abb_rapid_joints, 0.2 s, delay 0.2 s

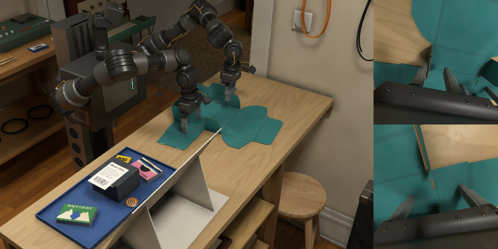R joints 129 -2 -113 84 -69 39 168, 525 -10 865, 5 1 -100, 14 -99 0, 110. L joints 134 15 -128 79 -69 48 -22, 582 190 912, 2 -10 -99, 14 -99 10, 40. Torso joints 455. Base. Camera 1380 -1245 1879, -48 67 -56, 82 57 -1
T_ROB_R: MoveAbsJ [129.3,-1.7,-113.3,84.2,-68.8,38.6,167.9], vmax, fine, tool0;
T_ROB_R: g_MoveTo 109.6;
T_ROB_L: MoveAbsJ [134.4,15.3,-128.2,79.0,-68.5,48.4,-21.8], vmax, fine, tool0;
T_ROB_L: g_MoveTo 40.1;
Set_torso [454.9];
Set_base [0.0,0.0,0.0];

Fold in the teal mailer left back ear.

T_ROB_R: MoveAbsJ [128.3,-1.7,-113.6,84.5,-68.3,37.6,168.3], vmax, fine, tool0;
T_ROB_R: g_MoveTo 109.7;
T_ROB_L: MoveAbsJ [132.1,14.5,-125.7,78.2,-67.0,47.2,-19.1], vmax, fine, tool0;
T_ROB_L: g_MoveTo 32.0;
Set_base [-0.1,0.0,0.0];
